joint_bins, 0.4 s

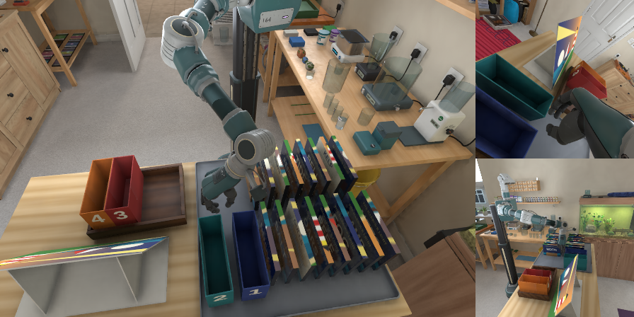R joints 85 42 -108 59 -109 87 -56, 617 -398 161, 1 11 -99, -21 -97 -11, 16, tips 15 31 124, 24 62 125, 6 63 125, -10 41 66, -21 39 60. Torso joints 845. Base. Camera 948 -504 757, -60 27 -76, 40 92 1

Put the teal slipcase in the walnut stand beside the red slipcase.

129 129 128 131 128 129 130 44 128 128 128 128 128 128 128 128 128 128 128 128 128 128 128 128 187 110 128
